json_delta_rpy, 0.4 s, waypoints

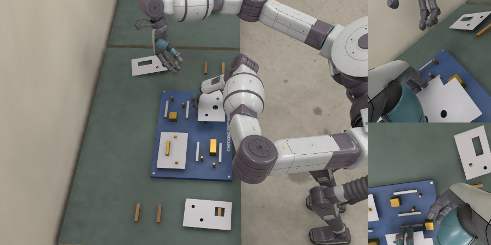R 819 -160 1057, -68 59 -44, 32 -30 -90, 69, tips 22 13 153, 30 102 155, 6 103 155. L 670 -67 926, 0 8 -100, -100 0 0, 105, tips 22 4 154, 30 -122 154, 6 -122 155. Base. Camera 653 1089 2342, 7 -60 -80, -100 -7 -4

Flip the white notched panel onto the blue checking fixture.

{"right": {"position": {"x": 22.0, "y": -28.0, "z": -12.4}, "rotation": {"roll": -8.3, "pitch": -8.4, "yaw": 25.3}, "grip": 0.86, "thumb": {"thumb_x": 0.0, "thumb_y": -18.5, "thumb_z": 0.0}, "index": {"index_x": 0.0, "index_y": 18.1, "index_z": 0.0}, "middle": {"middle_x": 0.0, "middle_y": 17.9, "middle_z": 0.0}}, "left": {"position": {"x": -1.9, "y": -0.8, "z": -6.9}, "grip": 0.76, "thumb": {"thumb_x": 0.0, "thumb_y": -10.0, "thumb_z": 1.1}, "index": {"index_x": -1.0, "index_y": 7.9, "index_z": 2.0}, "middle": {"middle_x": 0.0, "middle_y": 1.6, "middle_z": 0.3}}}
